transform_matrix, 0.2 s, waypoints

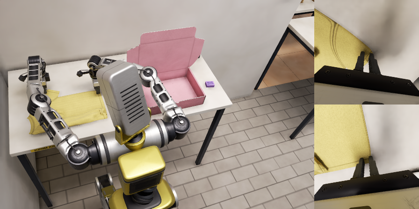R 525 35 14, 0 0 -100, 100 -6 0, 15. L 614 309 14, 1 0 -100, 100 -6 1, 14. Base. Camera -536 227 1196, 56 -31 -77, -38 -92 9
right matrix: 0.059 0.998 -0.001 0.525 0.998 -0.059 0.000 0.035 0.000 -0.001 -1.000 0.014; gripper: 0.015
left matrix: 0.062 0.998 0.007 0.614 0.998 -0.062 -0.003 0.309 -0.002 0.007 -1.000 0.014; gripper: 0.014
base: 0.000 0.000 0.000

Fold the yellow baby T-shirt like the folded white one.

right matrix: 0.059 0.998 -0.001 0.523 0.998 -0.059 0.000 0.034 0.000 -0.001 -1.000 0.011; gripper: 0.011
left matrix: 0.062 0.998 0.002 0.612 0.998 -0.062 0.004 0.310 0.004 0.001 -1.000 0.010; gripper: 0.010
